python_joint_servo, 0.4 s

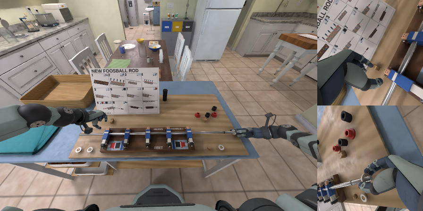R joints 131 73 -2 72 -15 -70 33, 415 -431 881, -1 100 -3, 45 -2 -89, 24, tips 12 19 105, 20 55 106, 6 57 105, -8 36 47. L joints 162 60 14 127 35 1 -56, 446 285 938, -1 0 -100, -94 35 1, 22, tips 13 -15 104, 13 -63 105, 5 -36 62, -9 -34 55. Torso joints 679. Base. Camera 133 -3 1412, 68 -1 -73, -2 -100 0
right.servo_j([2.286, 1.280, -0.039, 1.264, -0.264, -1.230, 0.575])
right.gripper.move(0.024)
right.move_thumb(0.012, 0.019, 0.105)
right.move_index(0.020, 0.055, 0.106)
right.move_middle(0.006, 0.057, 0.105)
right.move_ring(-0.008, 0.036, 0.047)
left.servo_j([2.819, 1.041, 0.236, 2.215, 0.611, 0.023, -0.980])
left.gripper.move(0.022)
left.move_thumb(0.013, -0.015, 0.104)
left.move_index(0.013, -0.063, 0.105)
left.move_middle(0.005, -0.036, 0.062)
left.move_ring(-0.009, -0.034, 0.055)
torso.move(0.679)
base.move(0.000, 0.000, 0.000)

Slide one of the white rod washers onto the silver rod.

right.servo_j([2.258, 1.294, 0.009, 1.171, -0.256, -1.317, 0.582])
right.gripper.move(0.039)
right.move_thumb(0.012, 0.012, 0.105)
right.move_index(0.020, 0.064, 0.106)
right.move_middle(0.006, 0.065, 0.105)
right.move_ring(-0.008, 0.035, 0.051)
left.move_index(0.012, -0.062, 0.105)
left.move_middle(0.005, -0.037, 0.062)
